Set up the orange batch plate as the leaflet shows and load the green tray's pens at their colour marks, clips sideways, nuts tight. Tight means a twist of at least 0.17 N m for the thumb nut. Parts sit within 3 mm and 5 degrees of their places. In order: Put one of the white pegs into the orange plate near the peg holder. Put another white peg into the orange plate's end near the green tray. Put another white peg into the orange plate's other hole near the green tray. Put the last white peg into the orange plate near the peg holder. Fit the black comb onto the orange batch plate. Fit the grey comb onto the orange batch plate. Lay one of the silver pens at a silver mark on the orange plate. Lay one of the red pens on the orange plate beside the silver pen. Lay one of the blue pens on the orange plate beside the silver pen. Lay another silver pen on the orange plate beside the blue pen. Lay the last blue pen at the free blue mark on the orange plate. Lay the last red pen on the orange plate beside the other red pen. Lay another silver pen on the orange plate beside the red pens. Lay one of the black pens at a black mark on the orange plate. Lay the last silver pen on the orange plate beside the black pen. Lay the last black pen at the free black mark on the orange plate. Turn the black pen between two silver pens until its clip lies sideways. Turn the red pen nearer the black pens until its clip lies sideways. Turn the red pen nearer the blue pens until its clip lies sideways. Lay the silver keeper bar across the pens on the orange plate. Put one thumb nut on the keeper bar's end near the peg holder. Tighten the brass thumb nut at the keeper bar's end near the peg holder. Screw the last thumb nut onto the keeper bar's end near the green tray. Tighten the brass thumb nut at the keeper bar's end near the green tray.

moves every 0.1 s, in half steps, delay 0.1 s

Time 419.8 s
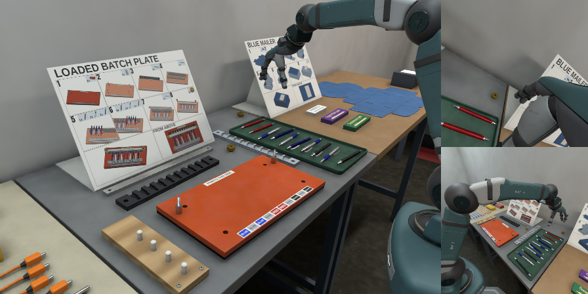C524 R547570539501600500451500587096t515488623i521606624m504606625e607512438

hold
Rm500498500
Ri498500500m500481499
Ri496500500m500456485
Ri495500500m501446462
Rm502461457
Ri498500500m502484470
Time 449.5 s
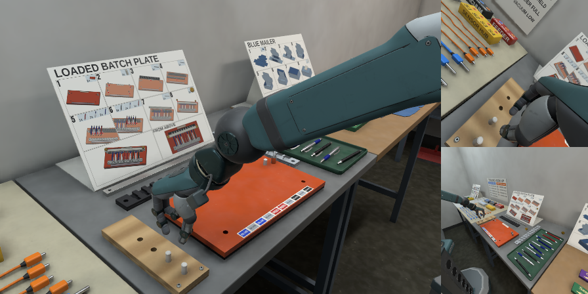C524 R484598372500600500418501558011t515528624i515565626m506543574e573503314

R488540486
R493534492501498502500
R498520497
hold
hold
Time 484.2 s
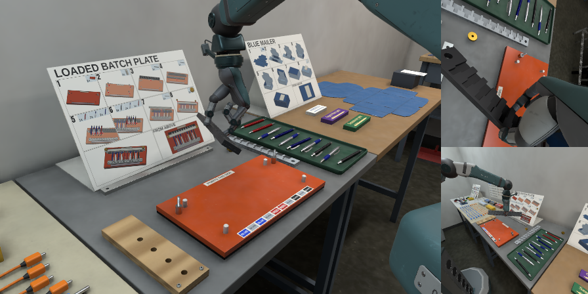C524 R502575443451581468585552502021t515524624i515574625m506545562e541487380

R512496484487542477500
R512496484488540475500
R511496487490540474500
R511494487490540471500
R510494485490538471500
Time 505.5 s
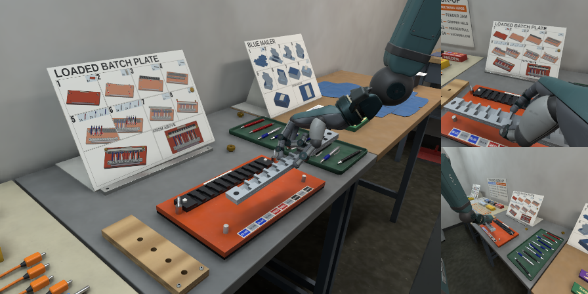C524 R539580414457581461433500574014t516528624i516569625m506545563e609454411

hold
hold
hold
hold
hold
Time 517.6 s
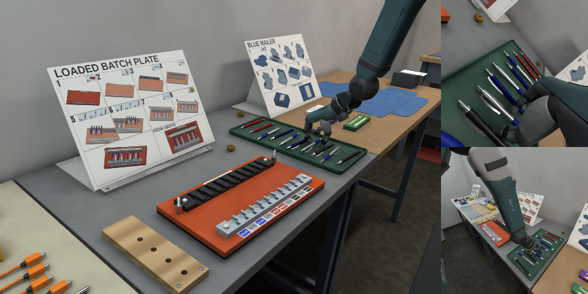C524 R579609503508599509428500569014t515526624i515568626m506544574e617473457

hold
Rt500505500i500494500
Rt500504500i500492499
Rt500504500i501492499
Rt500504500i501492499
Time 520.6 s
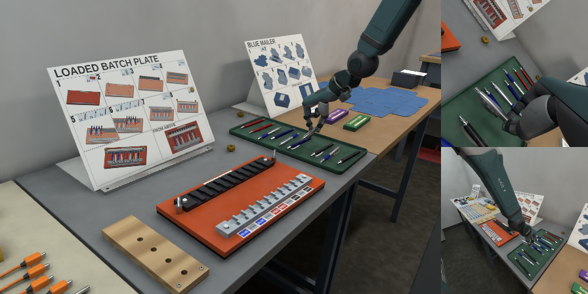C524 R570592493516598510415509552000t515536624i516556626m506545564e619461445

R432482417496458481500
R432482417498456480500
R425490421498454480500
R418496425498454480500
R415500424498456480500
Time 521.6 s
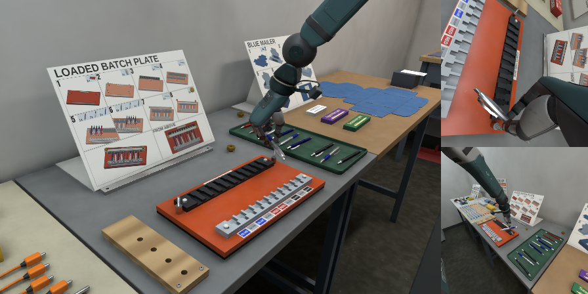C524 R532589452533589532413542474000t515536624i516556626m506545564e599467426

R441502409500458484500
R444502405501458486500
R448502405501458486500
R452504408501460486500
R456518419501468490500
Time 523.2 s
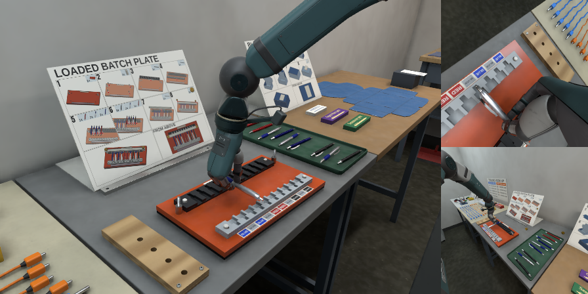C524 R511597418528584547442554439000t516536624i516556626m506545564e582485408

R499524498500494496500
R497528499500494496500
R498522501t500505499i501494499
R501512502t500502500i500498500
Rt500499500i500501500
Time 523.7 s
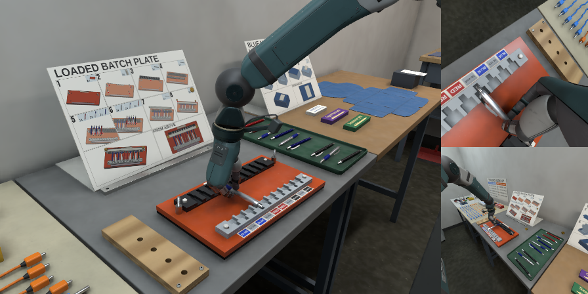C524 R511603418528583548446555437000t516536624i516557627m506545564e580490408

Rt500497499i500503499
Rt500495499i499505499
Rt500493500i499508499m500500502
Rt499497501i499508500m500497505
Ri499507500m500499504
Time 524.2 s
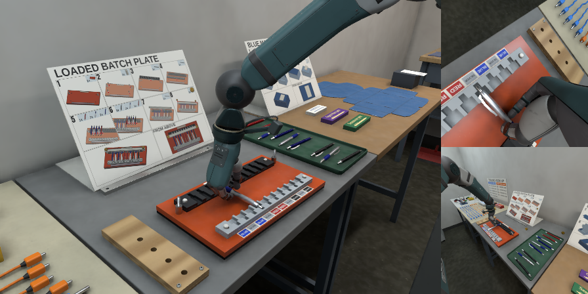C524 R511603418528583548446555437008t516530624i516561625m507545565e580490408

Ri499506500
Rm500500502
Ri499505501m500500502
Ri499505502m500500502
Rm500500502
R499498498t500496500i499510502m500500502
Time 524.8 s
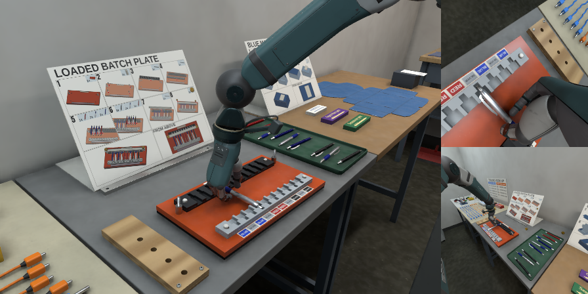C524 R511602418528583548446555437008t515530625i515563625m507543571e580490408

R496476493500498500500i499511501m500500502
R493452495500500500500i499511501m499500502
R490446531499516505500i500502500m499500502
R487458574500532512500i500496500
R487476606499544514500i500494500
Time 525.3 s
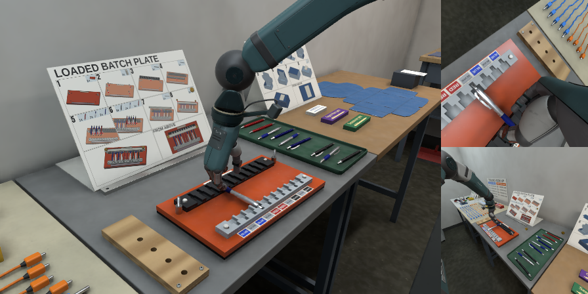C524 R509592425530584545436553443017t515526625i515572626m506543574e583484412

R490492621498550517500
R498498626498552517500
R503498627497552520500
R510498628497552520500
R516500629499550519500
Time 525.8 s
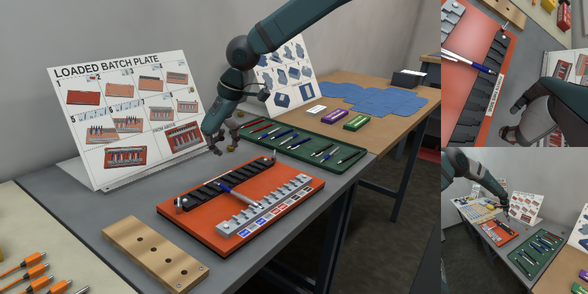C524 R509591457533590527410539481015t515526625i515568626m506543574e587484428

R522500628499548519500
R527498625499548519500
R533498624499548519500
R538500623500546521500
R543500620500546521500
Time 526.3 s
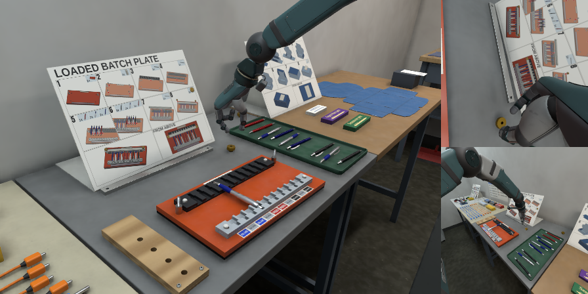C524 R515591490525596511405522523015t515526625i515568626m506543574e593485443

R549500619500544521500
R554500619500544521500
R558500614500544521500
R561500611500542521500
R560506606502538520500
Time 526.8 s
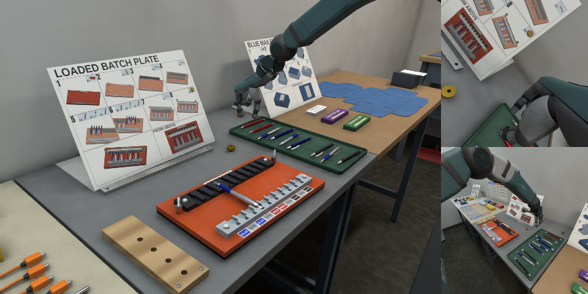C524 R530592524507600503423504563015t515526625i515568626m506543574e602487455

R549522594501528513500
R534538575501518506500
R520542555501510502500
R514534540501506502500
R507518521
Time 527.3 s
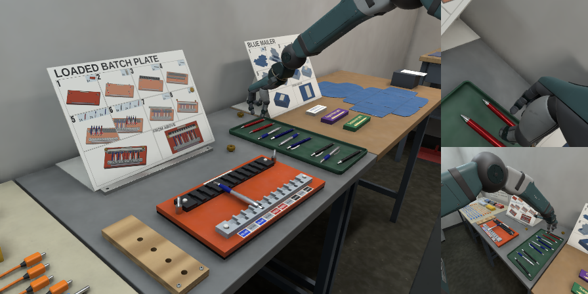C524 R536600539503600502432501573015t515526625i515568626m506543574e605497464

R502506508
R501500502
hold
hold
hold
R510510485
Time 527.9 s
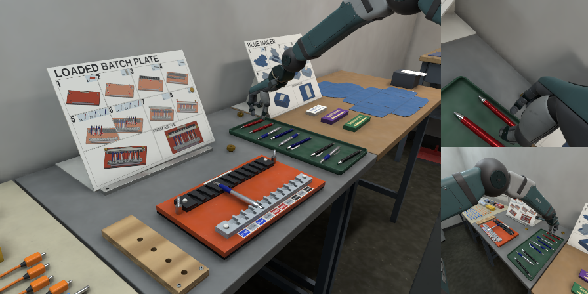C524 R537601540502600502432500573015t515526625i515568626m506543574e605498465

R521520472500498500500
R525524467
R523526471
R513526483
R505526493
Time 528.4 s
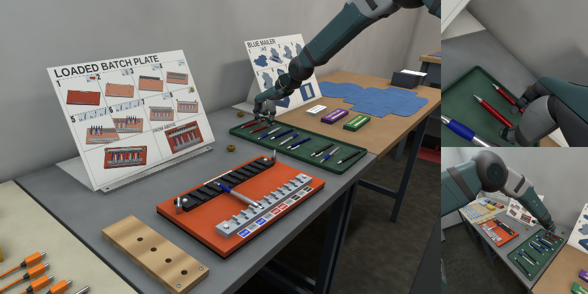C524 R542607534503600503431500573015t515526625i515568626m506543574e606495464

hold
R500504500
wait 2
Ri500500499
Rt500506500i501493500
Ri500494500
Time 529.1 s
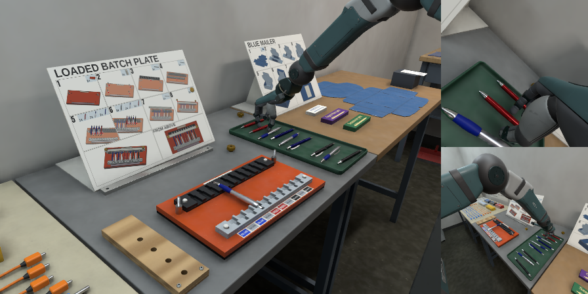C524 R542609533503600503431500573014t515526625i515567626m506543574e606496464

Rt500506500i500494500
Rt500506499i501492499
Rt500505499i501492499
Rt500505500i501492500
Ri501494500
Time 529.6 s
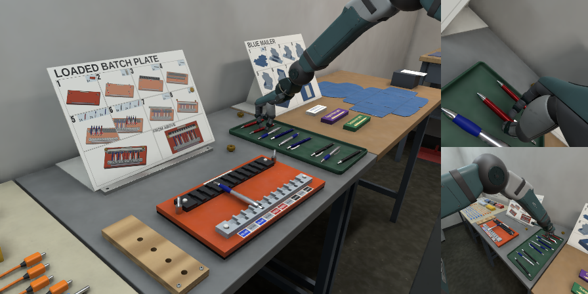C524 R542609533502600503431500573001t515535624i516559626m506543574e606496464

Rt500499500i500497499
Rt501502499i501495498m500500498
R502502499m501500497
R502500499t500506498i501494498m501500497
R502498499m500500497
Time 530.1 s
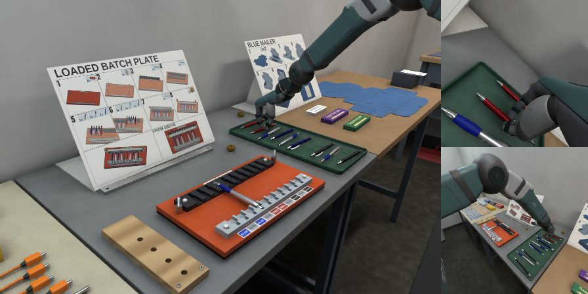C524 R542609533503600503431500573000t515535624i516557626m507543572e606496464

R500494500m500500497
R500488500t500505499
R500484500i501495499
R500482500
R500480500i500498500
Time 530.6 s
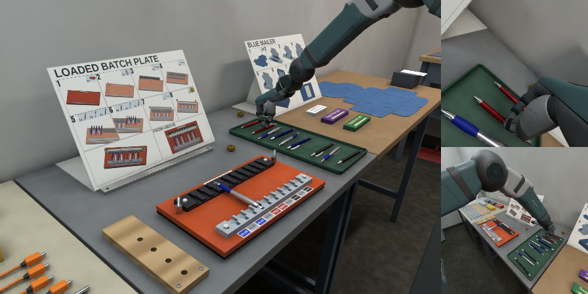C524 R542605533503600503431500573000t515540623i517553625m507543569e606494463

Rt500501501i500499501m500500506
Rt500502501i500498501
R500500500t500503501
Rt500502499i500496499m500500501
Rt501505498i501494498m500500498
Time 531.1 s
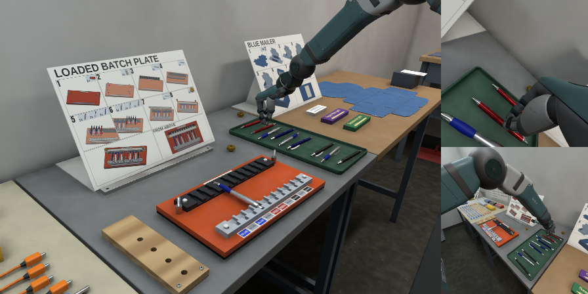C524 R542604533503600503431500573000t515540625i516552626m507543574e606493463

Rm500500497
Rm500500497
R500500500500500500500m500500497
Rm500500497
R501500502t500504499
Ri500496499
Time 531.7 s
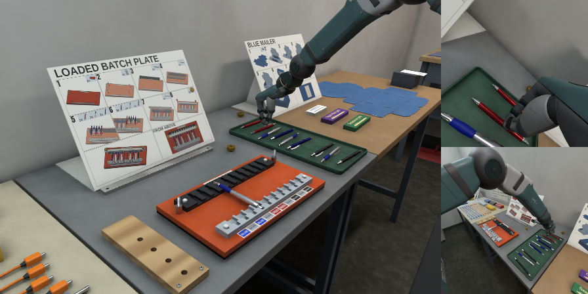C524 R542604533503600503431500573000t515540624i517551625m507543569e606493463

hold
Ri501496499
hold
hold
R488492511t500502498i500499499
R476484523t500495500i499506501m500500502
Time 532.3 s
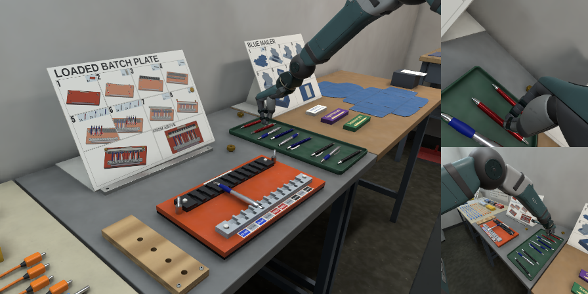C524 R542604534503600503431500573000t515540625i517551626m507543569e606494463

R473484525t500488500i498515501m500500505
R478488522t500487500i498519501m500500505
R487492514i499514499
hold
hold
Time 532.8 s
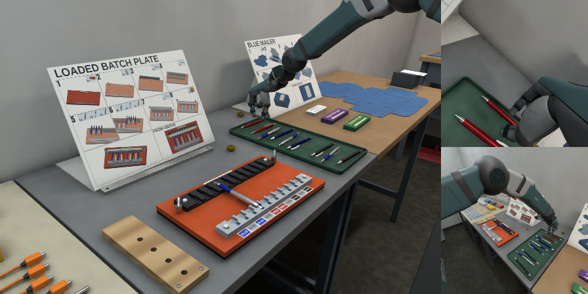C524 R537600539503600502431500573015t515526624i515568626m507543574e605498464

hold
R513510486
R526520474
R531524469t501501500
R527524471
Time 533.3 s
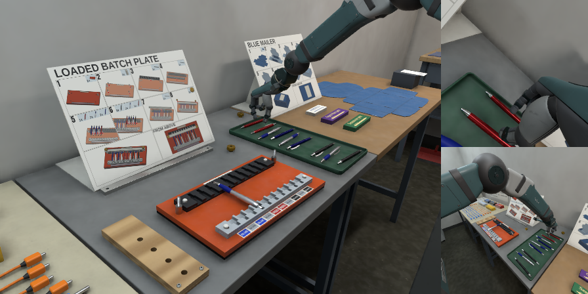C524 R540603535503600503431500573016t515525624i515569626m507543574e606494464

R519528480t500501500
R508526493
R502516499
R500506500
hold
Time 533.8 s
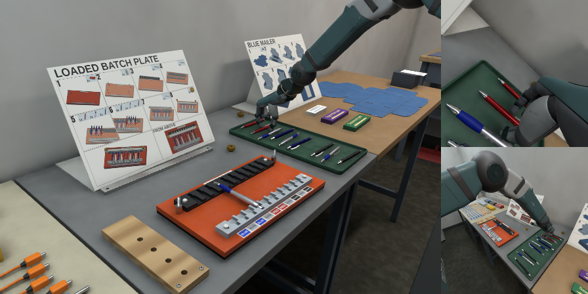C524 R543609532503600503431500573015t515526624i515569625m507543574e606495464

Ri499500500
hold
Ri500499500
Rt500504500i500495500
hold
Rt500504500i500494500
Rt500504500i501493499
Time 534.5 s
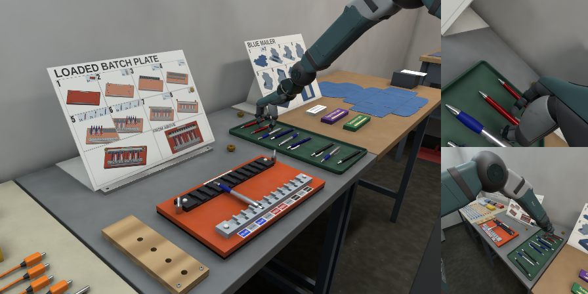C524 R543609532502600503431499573011t515529624i515567626m507543574e606495464

Ri501492499
Rt500503500i501493499
Rt500503500i501494500
Rt500504500i501494500
Rt500504500i501494500
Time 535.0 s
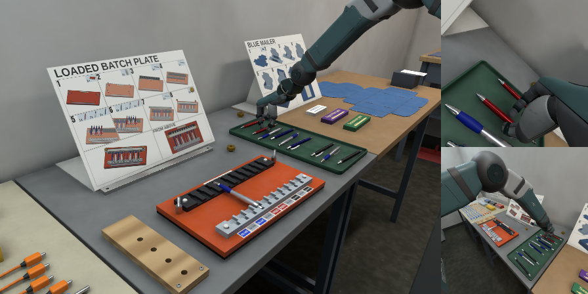C524 R543609532502600503431499573002t515535624i516560626m507543574e606495464

Rt500504500i501492499
Rt500504500i501491499
Rt500502499i501493498
Rt500503498i501493497m500500497
R502504499i501494497
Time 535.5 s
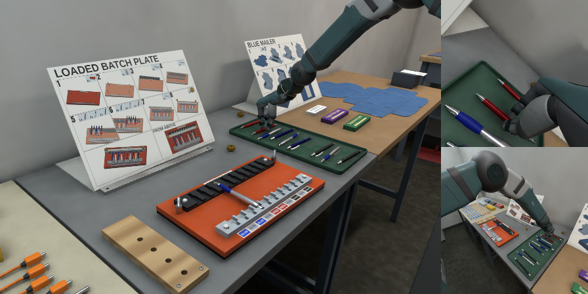C524 R543608532502600503431499573000t515536625i516556627m507543574e606495464

R502502499i501496498m500500497
R502498496t501505499i501497498m500500497
R501496497
R500490500
R500484500
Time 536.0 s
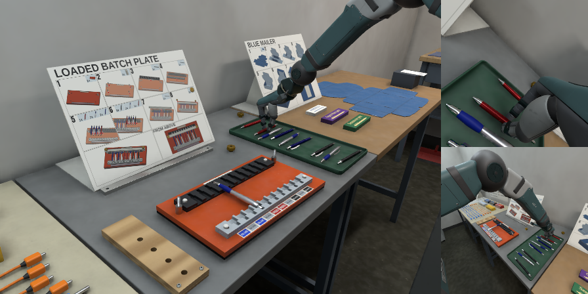C524 R543608532503600503431500573001t515533625i517553626m507543569e606494464

R500480500
R500480500
R500488500
hold
hold
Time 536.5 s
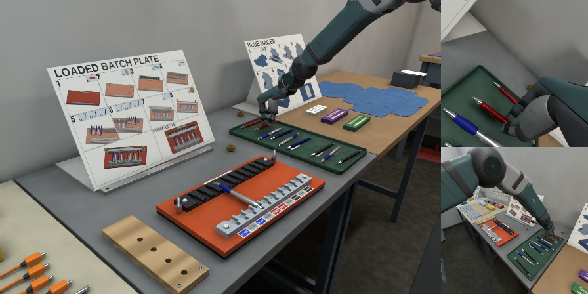C524 R544604532503600503431500573001t515533625i517553626m507543569e607492463

R500476500
R499452494498502501500t502507498i500499499m500500499
R491444468487512505500
R484452440474524508500
R480462420466534510500
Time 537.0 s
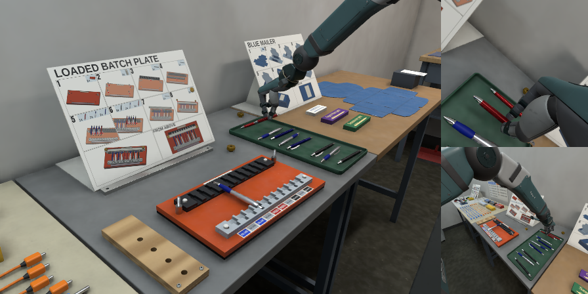C524 R542595527500600496436503577001t516533625i517553626m507543568e608483458

R478470409465540511500
R480474403464542509500
R479478402464544505500
R471486401464542502500
R462496402468540500500
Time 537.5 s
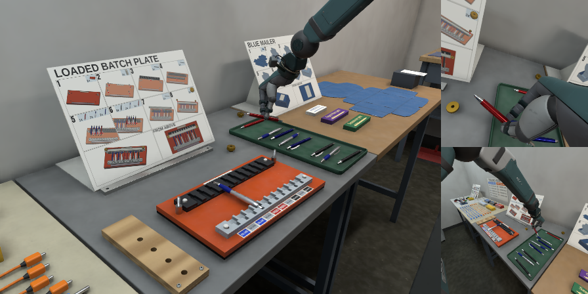C524 R536587501485593467468527591001t516533625i517553626m507543568e606473448

R461500403469540499500
R464502401470542496500
R468502399474542494500
R470500395474542492500
R476500394478542490500
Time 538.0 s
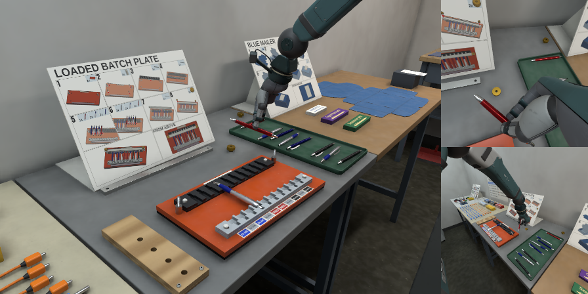C524 R527587474471583452504551586001t516533625i517553626m507543568e600471437

R481500394479542487500
R485500393482544485500
R487500392486544483500
R492502392487542482500
R495506395492538482500
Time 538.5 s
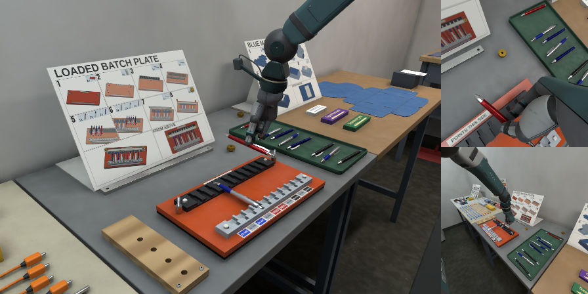C524 R522587445461579452544561566001t516533625i517553626m507543568e595470424

R493524412495522487500
R490544430499506494500
R490548450499496498500
R493538467499494498500
R497520483500496500500
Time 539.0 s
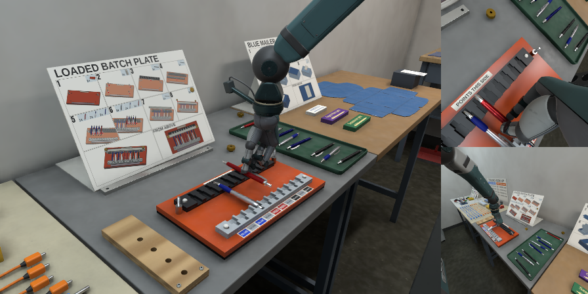C524 R520596425462581455556558558001t516533625i517553626m507543568e589476416

Rt500507498i500499499
hold
hold
R501514502500502496500
R501526502498504492500
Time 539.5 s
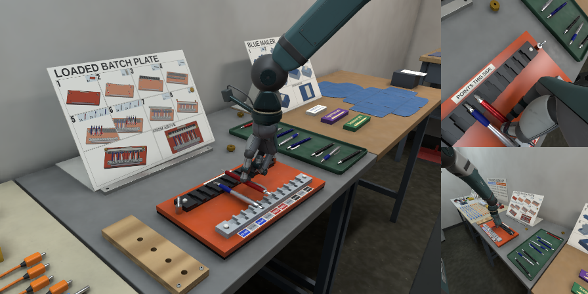C524 R520598424463581455556558559001t516533625i516553626m507543568e588477416

R501528502499504494500
R501522502t500506499
Rt500502500i500500501
Rt500499500i500501501
R500502500t500497500i499503501
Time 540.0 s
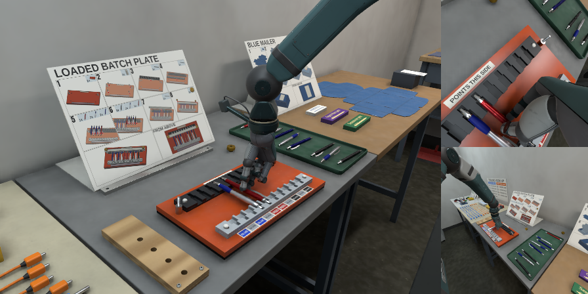C524 R520603424465582455559557557002t516532625i516554626m507543568e586481417

Rt500495499i499505500
Rt500493499i498514499m500500503
Rt500497500i498515499m500500504
Rt500502500i499515499m500500505
Rt500505500i499513500m500500502
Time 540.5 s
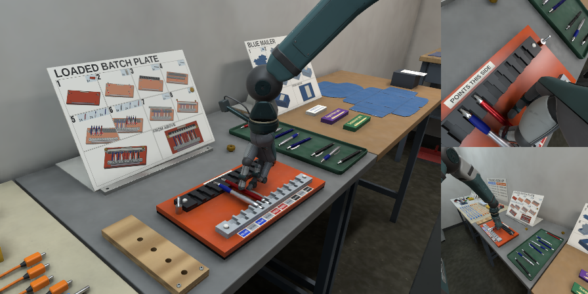C524 R520603424465582455559557557011t515526625i516560623m507543571e586481417

Rm500500502
Ri498510502
Ri498510503
hold
Ri498509504
R503498501499502498500t500496500i498515503
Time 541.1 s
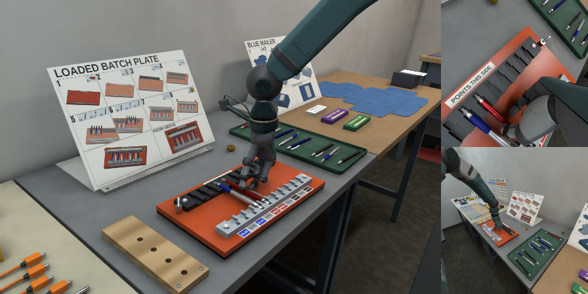C524 R520603424465582455559557557008t515530624i516563624m507543574e586480417

R507476505i498516503
R511456519500498500500t500496500i498515502
R512448546500484509500i500505500
R515456572503468517500i501493499
R519476590506454522500i501490499
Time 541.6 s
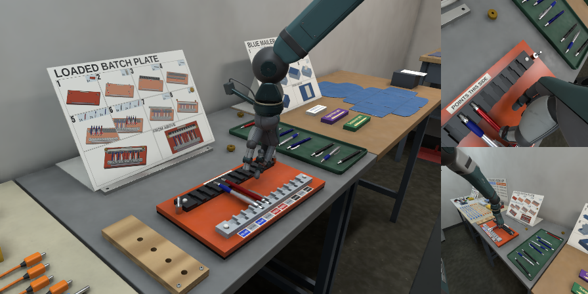C524 R524592436466580450544560566018t515526624i515574626m507543574e592473421

R525492601510448522500
R530500605516446521500
R533500603521446520500i500498500
R537498597524446518500
R542498594529446514500
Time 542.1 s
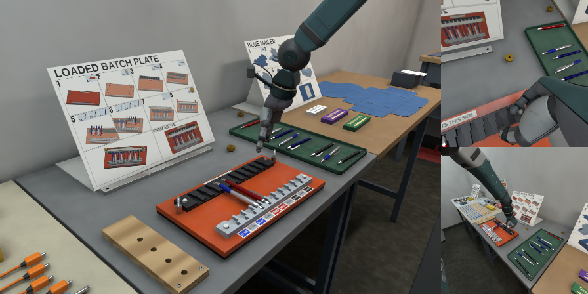C524 R531592460476583449499552585015t515526624i515568626m507543574e600469433

R545498592531448510500
R547498586533450506500
R549498582535450505500
R552498579538452502500
R555498577540454498500
